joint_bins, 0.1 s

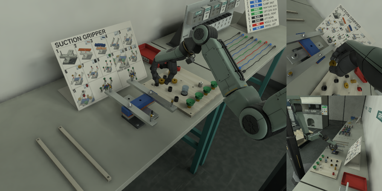R joints 86 18 100 22 -86 -33, 215 -561 124, 1 -3 -100, 67 -74 3, 21, tips 19 36 148, 31 75 150, 8 76 149, -13 52 68. Torso joints 749. Base. Camera 611 142 669, -32 -71 -62, -93 36 6

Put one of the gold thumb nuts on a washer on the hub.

128 131 125 135 123 117 14 128 128 128 128 128 128 128 128 128 128 128 128 128 128 128 128
